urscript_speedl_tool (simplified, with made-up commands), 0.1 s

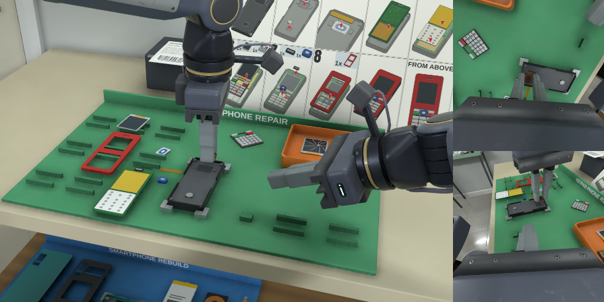R 79 408 596, -80 45 39, 43 0 90, 0. L -18 418 686, 0 100 0, -14 0 -99, 15. Camera 468, 1 52 85, 100 -2 0

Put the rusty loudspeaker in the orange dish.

right: speedl(in_tool([0.000, 0.000, 0.000, 0.00, 0.00, 0.00]), a=5)
right: rq_move(253)
left: speedl(in_tool([0.065, -0.028, -0.027, 0.05, -0.06, -0.54]), a=5)
left: rq_move(228)
